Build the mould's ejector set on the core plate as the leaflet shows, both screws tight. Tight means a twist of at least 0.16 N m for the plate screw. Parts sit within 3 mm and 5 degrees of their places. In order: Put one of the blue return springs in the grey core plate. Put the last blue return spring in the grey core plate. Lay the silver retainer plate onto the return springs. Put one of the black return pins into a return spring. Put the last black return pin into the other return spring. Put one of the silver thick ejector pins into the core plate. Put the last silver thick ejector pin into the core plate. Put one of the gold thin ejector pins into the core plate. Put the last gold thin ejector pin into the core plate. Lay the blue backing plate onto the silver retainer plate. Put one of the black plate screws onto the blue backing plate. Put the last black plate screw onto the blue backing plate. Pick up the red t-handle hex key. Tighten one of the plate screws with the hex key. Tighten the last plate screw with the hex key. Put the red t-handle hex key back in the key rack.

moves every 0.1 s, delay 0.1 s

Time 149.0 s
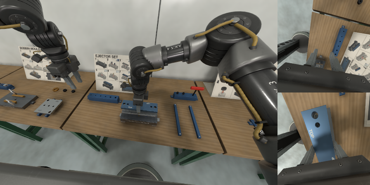C546 R500614329500600499514501599058e556522317 L422577337500600500515500599040e379498293

hold
hold
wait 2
R501497500
R501498500
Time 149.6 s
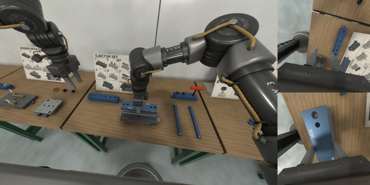C546 R500614329500600500514500599058e556522318 L422577337500600500515500599040e379498293

R501500500500501500500
R501501499
R500502498
R500502498
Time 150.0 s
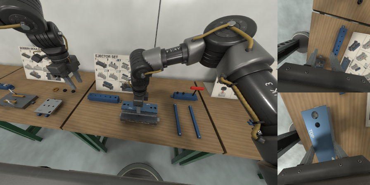C546 R500615330500600500515500599058e556523318 L422577337500600500515500599040e379498294

R500502498
R501502499
R501503499
R501503499
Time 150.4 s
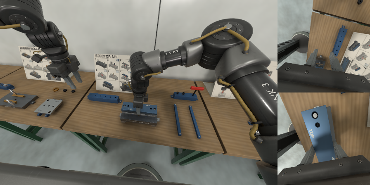C546 R500618329500600500514500599058e556525318 L422577337500600500515500599040e379498293

R501502499
R501502499
R501501499
R501501499
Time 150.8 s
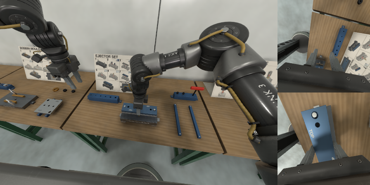C546 R500620329500600500514500599058e556526319 L422577337500600500515500599040e379498294

R501499499
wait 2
R501499499
R501504499501500500514
hold
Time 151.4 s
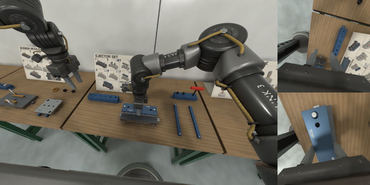C546 R500621329500600499514501599058e556527319 L422577337500600500515500599040e379498294

hold
hold
R499499500
R499495500
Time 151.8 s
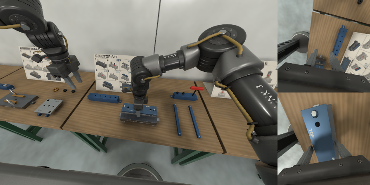C546 R500622329500600500514500599072e556528320 L422577337500600500515500599040e379498294

R500490500
R501483500
R501480500
R500485500
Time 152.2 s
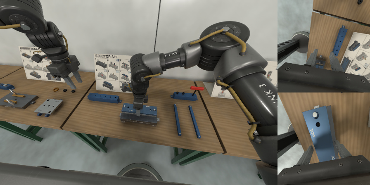C546 R500620329500600500514500599072e556525319 L422577337500600500515500599040e379498294

hold
hold
hold
hold
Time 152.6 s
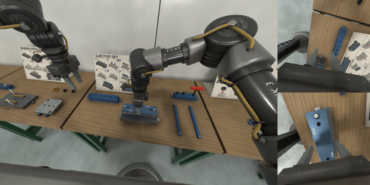C546 R500615330500600500514500599072e556523318 L422577337500600500515500599040e379498294

R501497500
R501493501
R503488502e503488496
R507485504500500500503
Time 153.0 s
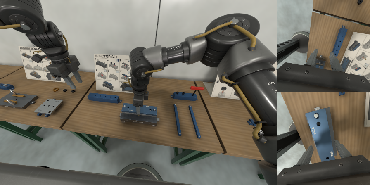C546 R500613330500600500514500599072e557522318 L422577337500600500515500599040e379498294

R517485509
R526489515500500500494
R535495520
R539500523500500500486
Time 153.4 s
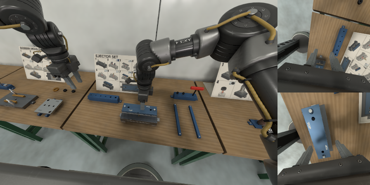C546 R507608334500600500514500599070e562518317 L422577337500600500515500599040e379498294

R542502525
R542501526500500500495
R543501526
R543502527500500499495
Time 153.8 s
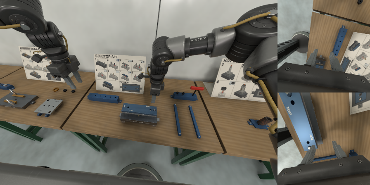C546 R523609344500600500514500599056e573518316 L422577337500600500515500599040e379498294

R543503527
R541502527500500500495
R542502527
R543501528500500500495
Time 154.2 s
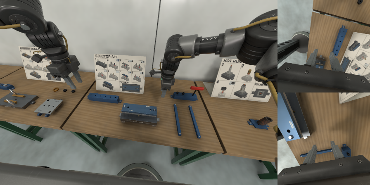C546 R540610354500600500514500599046e582519315 L422577337500600500515500599040e379498294

R544501528
R544501528501500500495
R544502528
R543505528501500499495
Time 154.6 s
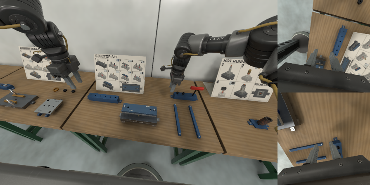C546 R557610365500600500514500599036e588521315 L422577337500600500515500599040e379498294

R540512527500500499500
R534520523e498524508
R526527517
R518529510
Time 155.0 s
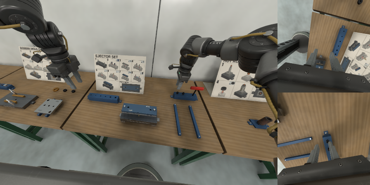C546 R572616375500600499514501599031e588527317 L422577337500600500515500599040e379498294

R510527505e503525505
R505522502501500500503
R502515500
R501510500
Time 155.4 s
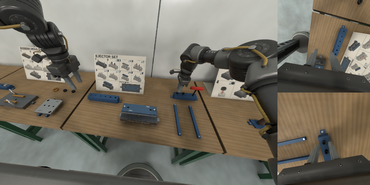C546 R576626377500600500514500599031e589537319 L422577337500600500515500599040e379498294

R500505499500500500496
hold
hold
R500499500
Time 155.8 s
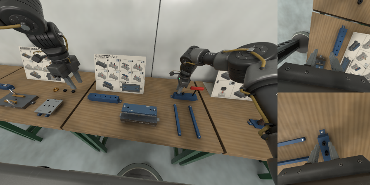C546 R576628377500600500514500599030e590538319 L422577337500600500515500599040e379498294

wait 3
R500503500500500500503
R501506500500500500497
R501509500
R501510500
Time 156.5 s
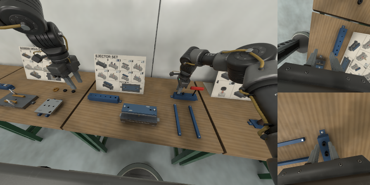C546 R576629377500600500514500599030e589539319 L422577337500600500515500599040e379498294

R501510500
R501508500
R500504501
hold
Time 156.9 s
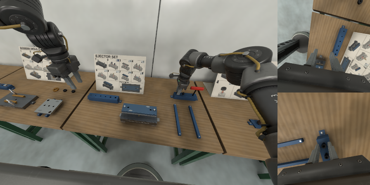C546 R576633377500600500514500599027e589541319 L422577337500600500515500599040e379498294

R500500500500500500503
R500500499500500500497
hold
hold
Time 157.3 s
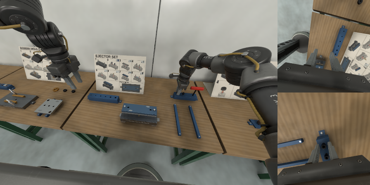C546 R576633377500600500514500599024e589542320 L422577337500600500515500599040e379498294

R500499500500500500497
hold
R500500500500500500497
hold
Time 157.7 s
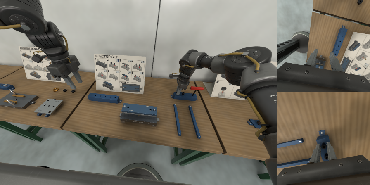C546 R576633377500600500514500599018e589542319 L422577337500600500515500599040e379498294

R500500500500500500497
hold
R500500500500500500497
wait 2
R500498500
R501495500
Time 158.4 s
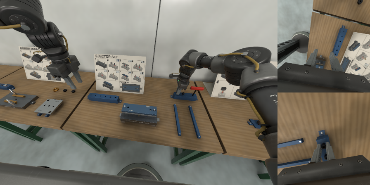C546 R576633377500600500514500599016e589542320 L422577337500600500515500599040e379498294

R500491500
R500486499
R500480499
R501474500
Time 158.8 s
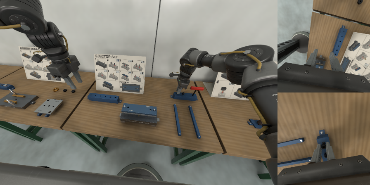C546 R576631377500600500514500599016e589540319 L422577337500600500515500599040e379498294

R499468500
R496464498
R491461495
R485460491
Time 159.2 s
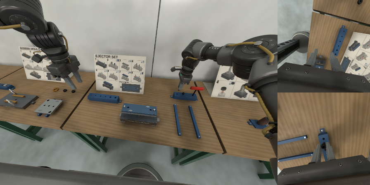C546 R576618377500600500514500599016e589532318 L422577337500600500515500599040e379498294

R476464487
R468472484
R461483481
R457490479e490484496
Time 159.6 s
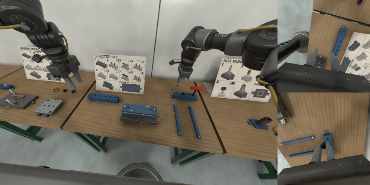C546 R567605373500600500514500599016e588522315 L422577337500600500515500599040e379498294

R455496478
R454498478
R454500477
R457500477e483493500
